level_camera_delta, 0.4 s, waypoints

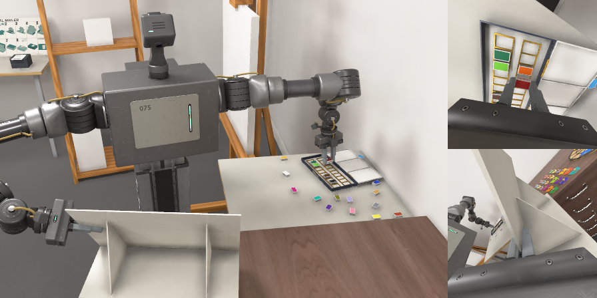R -332 732 827, 96 27 11, -4 50 -87, 3. L 458 952 1513, 11 99 -9, 94 -7 34, 29. Base. Camera 1798, 0 51 86, 100 0 0

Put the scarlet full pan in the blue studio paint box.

R500500499500500498497 L501508500500500499495 B500500500
